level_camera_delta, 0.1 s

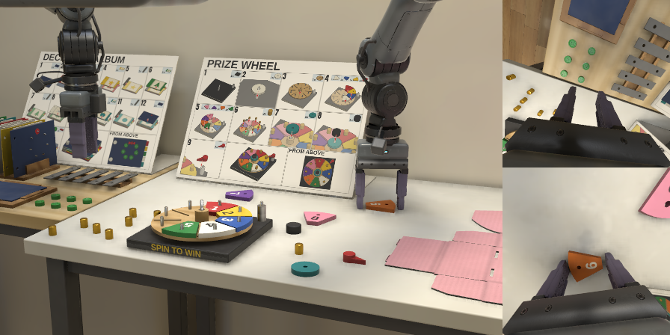R 252 408 1328, 0 100 0, -100 0 8, 68. L -340 312 1393, 0 100 0, 23 0 97, 38. Base. Camera 421, 0 24 97, 100 1 0

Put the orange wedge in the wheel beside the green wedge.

R500500500500500500461 L500500500500500500500 B500500500
